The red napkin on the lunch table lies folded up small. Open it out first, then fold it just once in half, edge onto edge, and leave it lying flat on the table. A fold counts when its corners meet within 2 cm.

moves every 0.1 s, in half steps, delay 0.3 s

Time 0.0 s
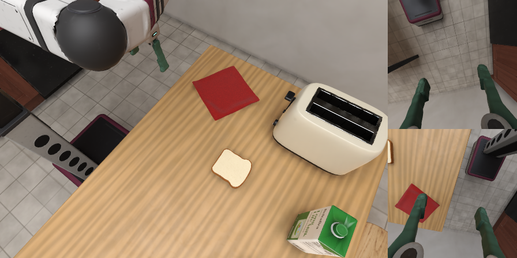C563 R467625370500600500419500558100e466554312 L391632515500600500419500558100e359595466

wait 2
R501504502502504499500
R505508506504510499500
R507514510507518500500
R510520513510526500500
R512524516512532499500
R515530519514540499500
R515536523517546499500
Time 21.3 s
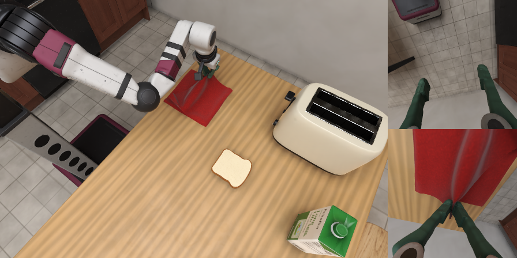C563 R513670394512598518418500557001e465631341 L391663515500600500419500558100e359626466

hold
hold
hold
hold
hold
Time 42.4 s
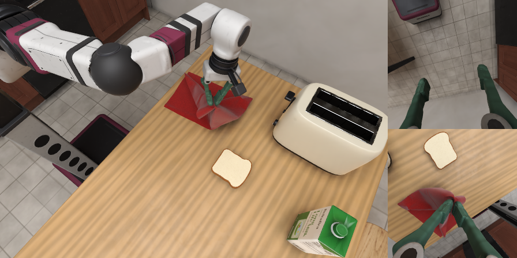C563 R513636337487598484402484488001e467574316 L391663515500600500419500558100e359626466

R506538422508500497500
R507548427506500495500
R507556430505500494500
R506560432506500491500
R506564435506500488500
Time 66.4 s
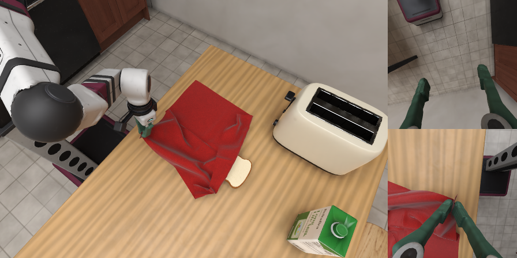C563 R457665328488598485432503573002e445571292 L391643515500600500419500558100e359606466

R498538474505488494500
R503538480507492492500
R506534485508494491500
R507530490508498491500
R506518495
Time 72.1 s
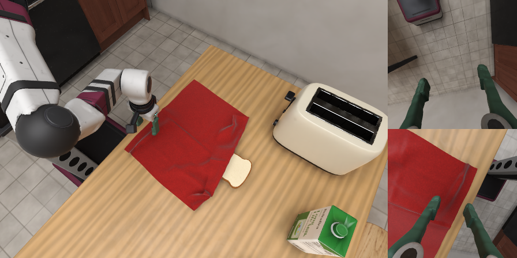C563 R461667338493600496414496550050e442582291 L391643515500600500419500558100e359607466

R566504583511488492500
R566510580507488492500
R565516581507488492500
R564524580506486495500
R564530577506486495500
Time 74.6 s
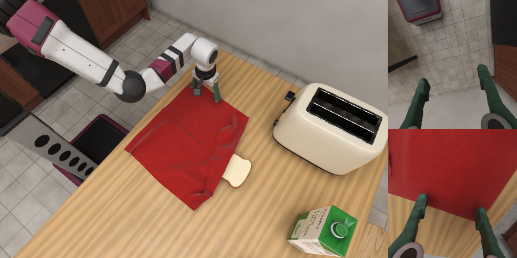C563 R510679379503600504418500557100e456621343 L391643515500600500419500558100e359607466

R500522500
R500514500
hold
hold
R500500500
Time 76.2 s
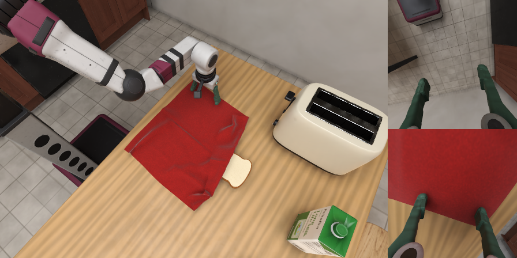C563 R510683379503600504418500557100e455622345 L391643515500600500419500558100e359607466

hold
R500502503
R497502522500496500500
R494502545500492500500
R492502556500488500500
R492498552500490500500
R494482532500494500500
R500466510
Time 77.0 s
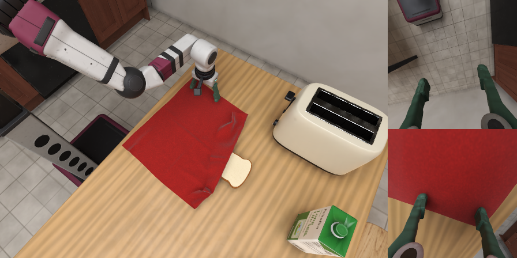C563 R510683384503600505416500555100e455623349 L391643515500600500419500558100e359607466

R499474498
hold
hold
hold
hold
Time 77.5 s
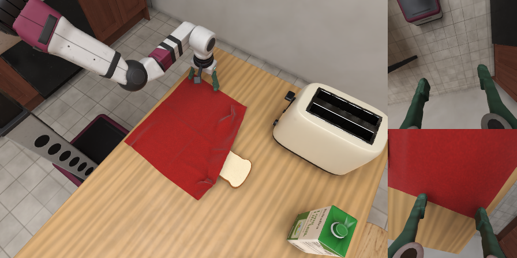C563 R508679391503600505414500550100e456623354 L391643515500600500419500558100e359606466

hold
R507464487500500500460
R517432472499500498460
R521430459494504492460
R527442449489508486500
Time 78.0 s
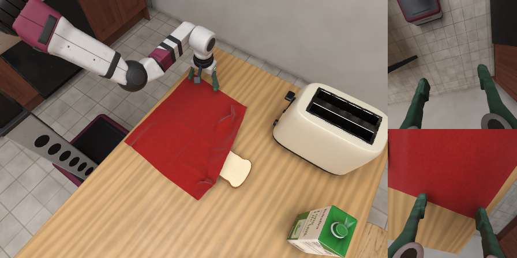C563 R508679391503600505414500550100e456623353 L391643515500600500419500558100e359606466

R532452443485510481460
R537458436483512478460
R542468430483512478460
R541478428484510479460
R526488455490506487460
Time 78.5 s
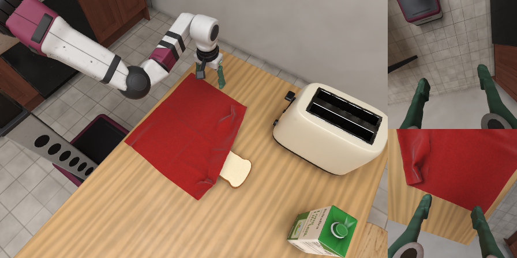C563 R515662379513599497417513554079e460616342 L391643515500600500419500558100e359606466

R507496487496502495460
R500500500499502498460
R498500501500500500465
hold
hold
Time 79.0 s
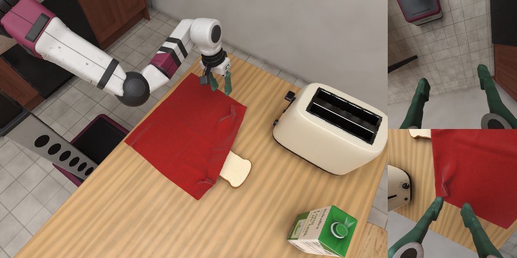C563 R523657366527595485424530558034e461613335 L391643515500600500419500558100e359606466

hold
R500502500
R498510501e498510501 L500508500e500508500
R498522501e500524500 L500524500e500524500
R500538500e500538500 L500540500e500538500
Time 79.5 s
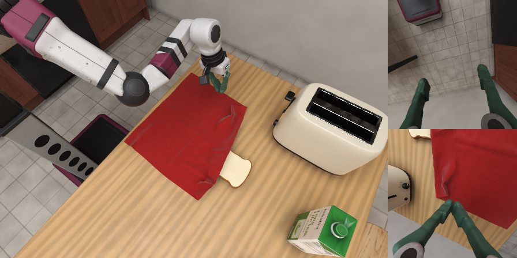C563 R523657366527595485424530558000e461613335 L391643515500600500419500558100e359607466

R500550500e497546502 L500550500e499544498
R501550502e496546505 L500550500e499544498
R500542500e498542501 L500542500e500540500
R499536498e500540500 L500538500e500540500
R499536498e500540500 L500538500e500540500
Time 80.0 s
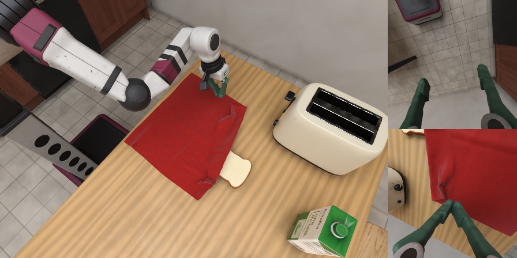C563 R523665366527595485424530558000e461621335 L391651515500600500419500558100e359614466

R500540500e500540500 L500538500e500540500
R500534500e502538499 L500532500e500538503
R500520500e505526496 L500518500e500528503
hold
hold
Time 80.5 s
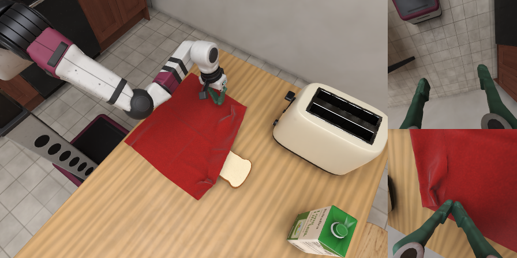C563 R523677366527595485424530558000e461632336 L391663515500600500419500558100e359625466

hold
hold
hold
R504508499500500497500 L500502500
R508516497504500495500
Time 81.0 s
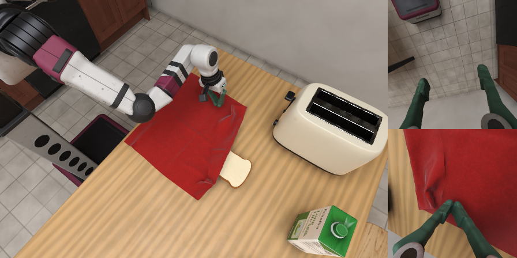C563 R523679366527595485424530558000e461636335 L391665515500600500419500558100e359629466

R506516495504500495500
R508510494504500495500
R518504491504500495500
R529500485502500496500
R532500483502500496500
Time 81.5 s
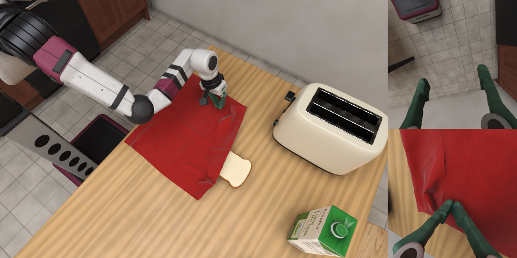C563 R524682365530595487425531559000e460637334 L391665515500600500419500558100e359629466

R534500482502500496500
R534498482502500496500
R532498483501500494500
R533498485
R535498483501500494500
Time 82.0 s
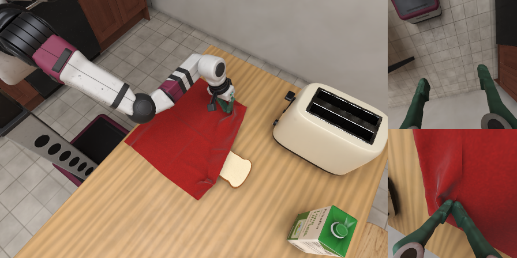C563 R532682361533594489426533559000e462634334 L392665515500600500419500558100e359629466

R533498485
R533498485501500494500
R533498485
R533500485501498494500
R533500485500496490500
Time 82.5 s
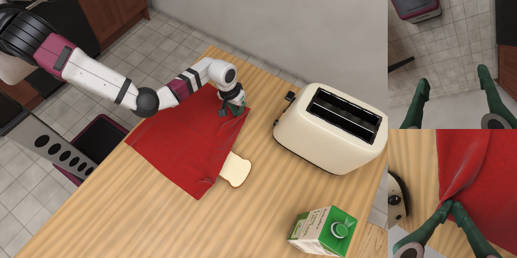C563 R542682356536593490428535560000e465631337 L392665515500600500419500558100e359629466

R531498481500496487500
R530496480501496484500
R531498479499496483500
R533498480499496486500
R531498481499496486500
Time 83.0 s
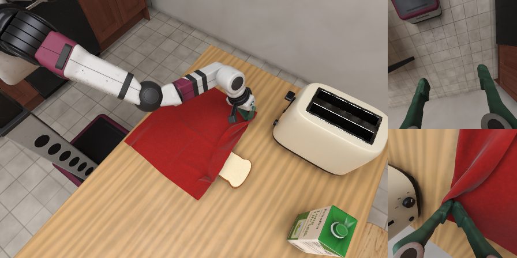C563 R551682352544590491429540558000e467629340 L391665515500600500419500558100e359629466

R531498481498494484500
R530498480498494484500
R530498480501496484500
R528494481501496484500
R516480491
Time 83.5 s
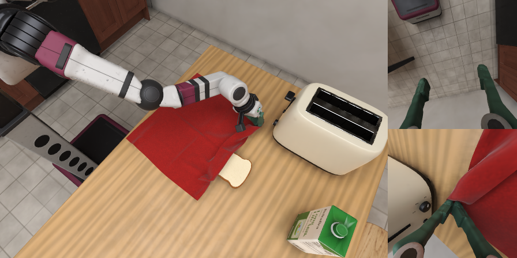C563 R561681346557582493433551554000e468628342 L392665515500600500419500558100e359629466

R502462499
R481442505
R460432508
R462446506
R482476503
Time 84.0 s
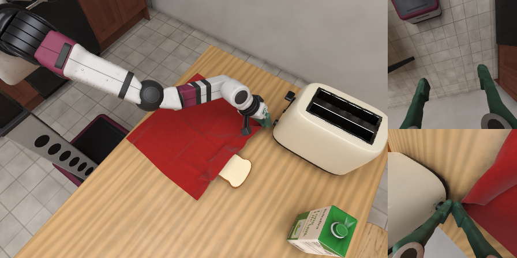C563 R564675343563577494436556553000e468627340 L392665515500600500419500558100e359629466

hold
hold
hold
R476500518504502515540
R454500538506504528540
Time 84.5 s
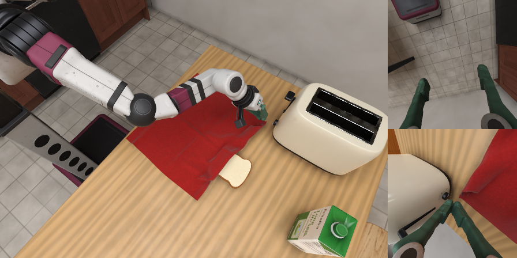C563 R558666345563577494436556553000e465623326 L392665515500600500419500558100e359629466

R450502546508506534540
R451504548508506537540
R451504545507504535540
R451502545507504535540
R451502545508506537540
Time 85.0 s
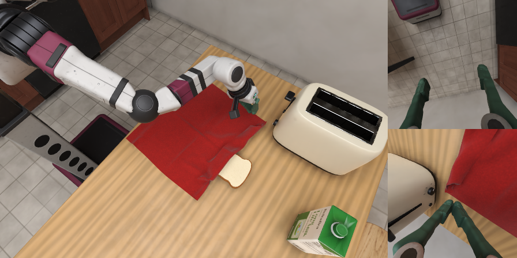C563 R549667352546589497429540558000e467622328 L391665515500600500419500558100e359629466

R450504546507506535540
R446506551505504529540
R442512557503504523540
R437524563499504518540
R437536566498504514540
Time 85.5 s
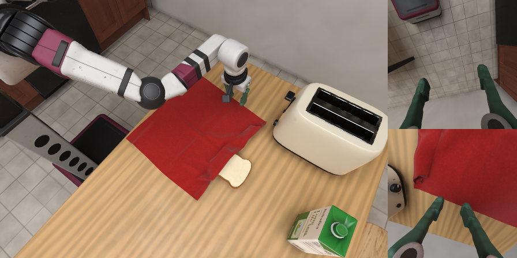C563 R535668366514599501423510563046e471621339 L392665515500600500419500558100e359629466

R439548565498504511536
R445550560497502510500
R467532535498500507500
R488510511
hold
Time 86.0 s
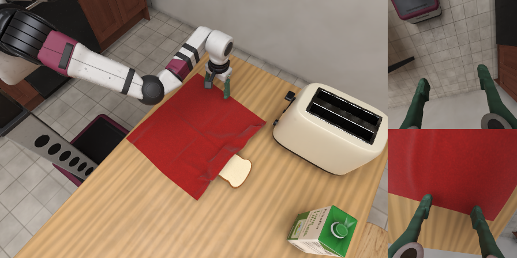C563 R519677382502600500425502566087e468630347 L391665515500600500419500558100e359629466

hold
hold
L498500501
R500504500
R500514500
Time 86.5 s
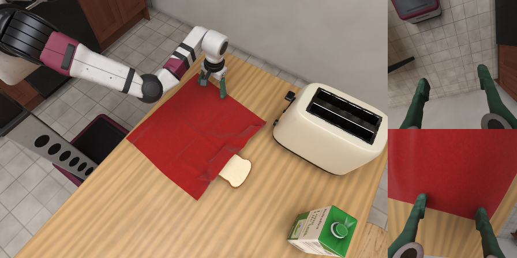C563 R516680385500600499425501566100e466634351 L391665515500600500419500558100e359629466

R500516500
hold
hold
L500500500
hold
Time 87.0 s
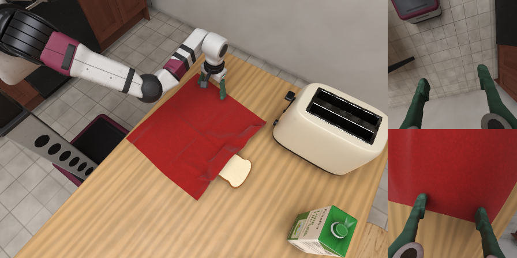C563 R517682385500600499425500566100e465635352 L391665515500600500419500558100e359629466

R500502500
R500506500
R500508500
R500508500
R499508498
R499512498
R500502500
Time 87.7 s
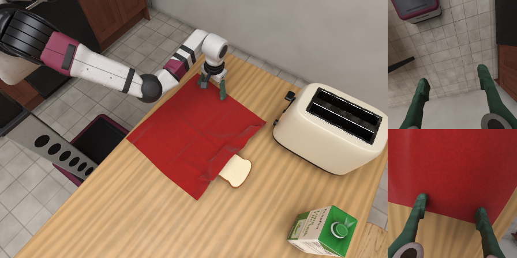C563 R517683385500600499425501566100e465635352 L391665515500600500419500558100e359629466

hold
hold
hold
hold
hold
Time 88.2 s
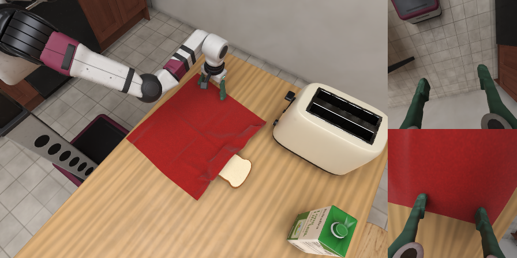C563 R517683385500600500425500566100e465635352 L391665515500600500419500558100e359629466

hold
R497502500
R487504510500494500500
R475504519500490500500
R470502523499488498500
R473500523500486500500
R484484515
R495468504
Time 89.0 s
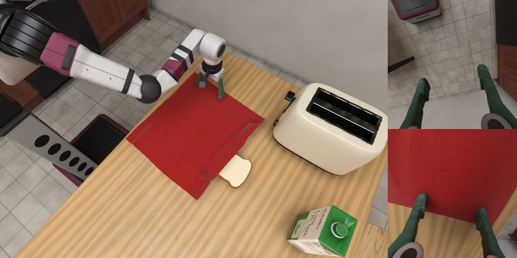C563 R513683388500600500422500562100e463637352 L391665515500600500419500558100e359629466

R499474498
hold
hold
hold
R521482469497512500460
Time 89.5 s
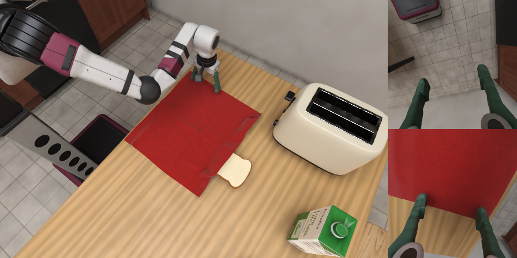C563 R510679390500600500418500558100e464637352 L391665515500600500419500558100e359629466

R544466436496524498460
R551466421496530498460
R552476420496532498500
R550486424498532494500
R547496429500532493460
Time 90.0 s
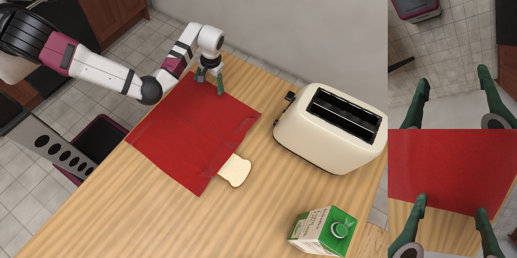C563 R515675384501600498424502565100e466632347 L391665515500600500419500558100e359629466

R546504432501532492460
R546510432503532490460
R546516432503532490460
R544520436503530490460
R526512462501518494460
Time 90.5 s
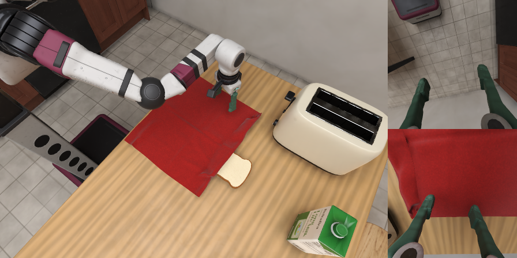C563 R528672363504600497448505585069e470623338 L391665515500600500419500558100e359629466

R509504488500506497460
R500500500499500498467
hold
hold
hold
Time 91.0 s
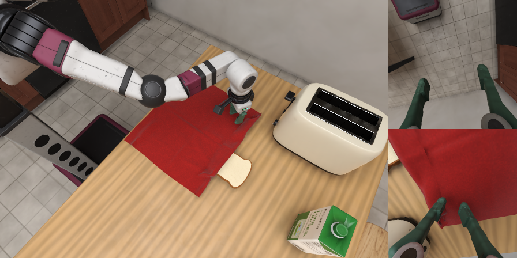C563 R537676350508600498467505594024e472620338 L392665515500600500419500558100e359629466

R503506500502512489500
R504508502503522478500
R500508503505526474500
R500506503506526475500
R501506504506524475500
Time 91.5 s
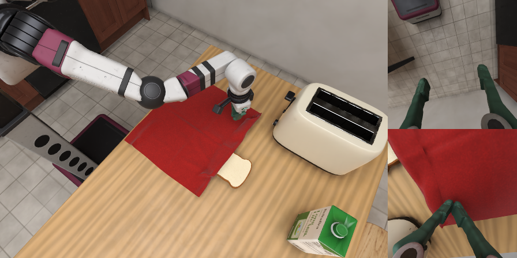C563 R537676350512599497470506595000e471621336 L391665515500600500419500558100e359629466

R502508503506524475500
R502508503506526475500
R502506503505526476500
R501506504505526476500
R502506503505524476500
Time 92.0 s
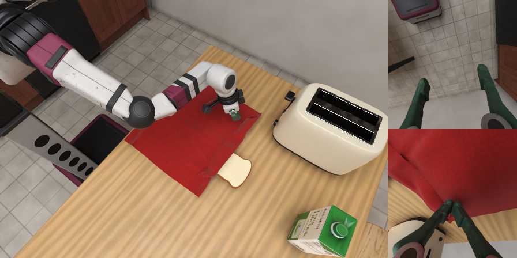C563 R538678351535594496496506600000e464625324 L391665515500600500419500558100e359629466

R503508500502514483500
R504510499
R508510497500502497500
R509508498500502497500
R510504497
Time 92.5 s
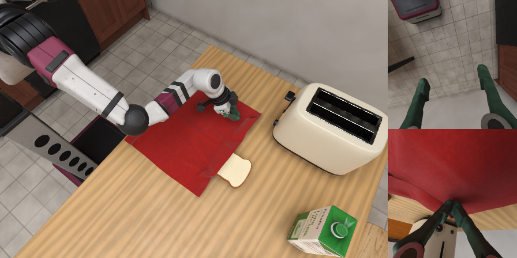C563 R538680352552585490518500598000e458632323 L391665515500600500419500558100e359629466

R515500496499500498500
R518500494
R518500494
R518496494
R519494495
